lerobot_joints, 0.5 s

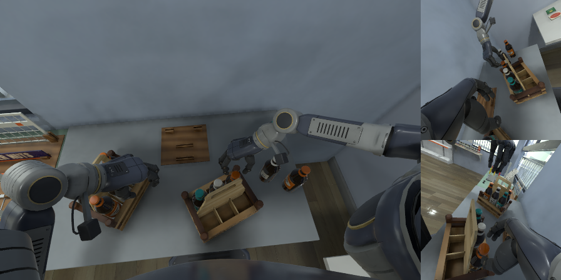R joints 58 69 -119 94 110 -46 -54, 338 -116 218, -27 7 -96, 17 98 3, 43, tips 14 18 124, 24 76 125, 6 76 125, -10 40 66, -21 39 59. L joints -61 -31 64 138 55 -90 -34, 273 152 333, -1 0 -100, -53 85 0, 42, tips 15 -18 124, 24 -75 125, 6 -75 125, -10 -41 66, -21 -40 60. Torso joints 831. Base. Head -6 60. Camera 99 -7 855, 49 -5 -87, -10 -99 0
{"right_j1.pos": 58.2, "right_j2.pos": 68.8, "right_j3.pos": -119.4, "right_j4.pos": 94.4, "right_j5.pos": 109.7, "right_j6.pos": -46.2, "right_j7.pos": -54.4, "right_grip.pos": 45, "right_thumb_x.pos": 14.5, "right_thumb_y.pos": 17.6, "right_thumb_z.pos": 123.9, "right_index_x.pos": 24.0, "right_index_y.pos": 76.0, "right_index_z.pos": 125.3, "right_middle_x.pos": 6.3, "right_middle_y.pos": 75.6, "right_middle_z.pos": 124.9, "right_ring_x.pos": -9.8, "right_ring_y.pos": 40.4, "right_ring_z.pos": 65.7, "right_little_x.pos": -21.4, "right_little_y.pos": 39.3, "right_little_z.pos": 59.2, "left_j1.pos": -61.4, "left_j2.pos": -31.2, "left_j3.pos": 64.4, "left_j4.pos": 138.3, "left_j5.pos": 55.3, "left_j6.pos": -89.6, "left_j7.pos": -34.1, "left_grip.pos": 44, "left_thumb_x.pos": 15.5, "left_thumb_y.pos": -18.1, "left_thumb_z.pos": 124.2, "left_index_x.pos": 23.9, "left_index_y.pos": -75.2, "left_index_z.pos": 125.3, "left_middle_x.pos": 6.1, "left_middle_y.pos": -75.1, "left_middle_z.pos": 125.1, "left_ring_x.pos": -9.9, "left_ring_y.pos": -40.7, "left_ring_z.pos": 65.6, "left_little_x.pos": -21.3, "left_little_y.pos": -39.5, "left_little_z.pos": 59.7, "t1.pos": 830.6, "forward.pos": 0.0, "left.pos": 0.0, "turn_left.pos": 0.0, "pan.pos": -5.7, "tilt.pos": 60.1}

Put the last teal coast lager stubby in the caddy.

{"right_j1.pos": 62.3, "right_j2.pos": 77.2, "right_j3.pos": -116.8, "right_j4.pos": 103.2, "right_j5.pos": 104.6, "right_j6.pos": -41.3, "right_j7.pos": -49.2, "right_grip.pos": 46, "right_thumb_x.pos": 14.5, "right_thumb_y.pos": 17.1, "right_thumb_z.pos": 123.9, "right_index_x.pos": 24.0, "right_index_y.pos": 76.4, "right_index_z.pos": 125.3, "right_middle_x.pos": 6.2, "right_middle_y.pos": 75.9, "right_middle_z.pos": 124.9, "right_ring_x.pos": -9.8, "right_ring_y.pos": 40.7, "right_ring_z.pos": 65.3, "right_little_x.pos": -21.4, "right_little_y.pos": 39.3, "right_little_z.pos": 59.3, "left_j1.pos": -61.1, "left_j2.pos": -31.5, "left_j3.pos": 63.9, "left_j4.pos": 138.2, "left_j5.pos": 55.1, "left_j6.pos": -89.1, "left_j7.pos": -34.2, "left_grip.pos": 44, "left_thumb_x.pos": 15.6, "left_thumb_y.pos": -17.8, "left_thumb_z.pos": 124.2, "left_index_x.pos": 23.8, "left_index_y.pos": -75.5, "left_index_z.pos": 125.8, "left_middle_x.pos": 6.0, "left_middle_y.pos": -74.8, "left_middle_z.pos": 125.1, "left_ring_x.pos": -9.9, "left_ring_y.pos": -40.7, "left_ring_z.pos": 64.9, "left_little_x.pos": -21.2, "left_little_y.pos": -39.5, "left_little_z.pos": 59.8, "t1.pos": 831.9, "forward.pos": 0.1, "left.pos": 0.0, "turn_left.pos": 0.0, "pan.pos": -5.8, "tilt.pos": 60.1}
